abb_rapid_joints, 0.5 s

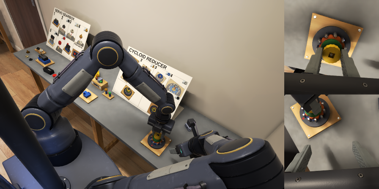R joints 28 29 18 116 1 29 -85, 433 -194 103, 16 45 -88, 94 -35 -1, 79. L joints -42 58 -11 90 -10 44 61, 431 -71 66, 0 0 -100, 30 -95 0, 34. Torso joints 530. Base. Camera -13 -326 809, 54 47 -70, 71 -70 8
T_ROB_R: MoveAbsJ [27.8,28.8,17.7,115.5,0.6,29.1,-84.5], vmax, fine, tool0;
T_ROB_R: g_MoveTo 78.5;
T_ROB_L: MoveAbsJ [-42.5,58.4,-10.8,90.3,-10.3,44.1,61.3], vmax, fine, tool0;
T_ROB_L: g_MoveTo 34.0;
Set_torso [530.5];
Set_base [0.0,0.0,0.0];

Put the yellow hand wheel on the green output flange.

T_ROB_L: MoveAbsJ [-42.4,58.8,-10.8,90.5,-10.3,43.6,61.3], vmax, fine, tool0;
T_ROB_L: g_MoveTo 0.0;
